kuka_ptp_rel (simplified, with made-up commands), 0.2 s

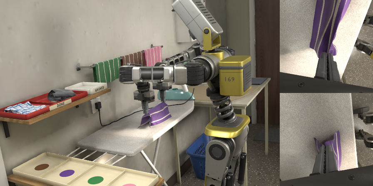R joints 95 42 -106 103 91 -77 -31, 441 -175 986, 0 1 -100, -100 -1 0, 2. L joints 93 20 -104 94 92 -77 -16, 436 43 981, 0 0 -100, -100 -1 0, 2. Torso joints 490. Base. Camera -519 1482 1513, 55 -80 -24, -84 -54 -10

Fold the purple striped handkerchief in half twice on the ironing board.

R: PTP_REL {A1 3.44, A2 2.27, A3 -0.39, A4 5.84, A5 1.10, A6 -0.98, A7 3.26}
R: GRIP(4.4)
L: PTP_REL {A1 2.25, A2 1.19, A3 1.04, A4 5.42, A5 0.40, A6 -1.38, A7 4.04}
L: GRIP(0.0)
